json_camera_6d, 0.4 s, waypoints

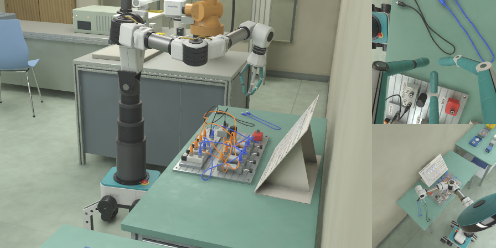R 293 -147 2146, -17 86 48, 80 40 -44, 19, tips 0 -16 200, 14 8 200, -14 8 199. Base. Camera 787, 3 -93 -36
{"arm": {"position": [0.293, -0.147, 2.146], "rotation": [0.573, -0.314, 0.757, 0.802, 0.405, -0.439], "gripper": 0.019, "thumb": [0.000, -0.016, 0.200], "index": [0.014, 0.008, 0.200], "middle": [-0.014, 0.008, 0.199]}, "base": [0.000, 0.000, 0.000]}

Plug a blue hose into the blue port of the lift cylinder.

{"arm": {"position": [0.301, -0.178, 2.254], "rotation": [0.658, -0.274, 0.702, 0.720, 0.504, -0.478], "gripper": 0.020, "thumb": [0.000, -0.016, 0.200], "index": [0.014, 0.008, 0.200], "middle": [-0.014, 0.008, 0.199]}, "base": [0.000, 0.000, 0.000]}
